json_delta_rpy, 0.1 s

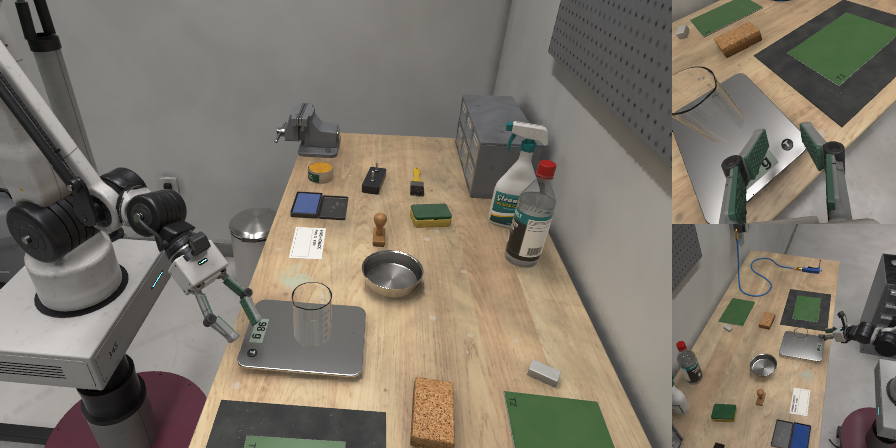R 458 -190 957, 66 -43 -62, -54 -84 0, 39. Camera 666 -751 1558, -7 83 -56, 100 10 1

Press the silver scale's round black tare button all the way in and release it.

{"arm": {"position": {"x": 2.3, "y": -1.9, "z": -9.7}, "grip": 0.00}}
